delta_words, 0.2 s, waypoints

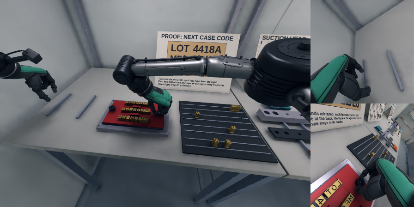R 21 333 322, 0 100 0, 99 0 17, 9, tips 14 30 124, 17 63 125, 7 45 63, -10 43 56, -22 42 51. L -406 272 356, 0 100 0, 21 0 -98, 26, tips 15 -18 124, 15 -75 125, 6 -43 74, -10 -40 66, -21 -39 59. Base. Camera 373, 1 67 74, 100 -1 0

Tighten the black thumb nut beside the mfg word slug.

R left 1 down 1 away 1 tipaway 0 close 9t504518495i502484495m500500500r500500500l501499500 L right 0 close 1i500501500m500500500r500500499l500500500 B500500500
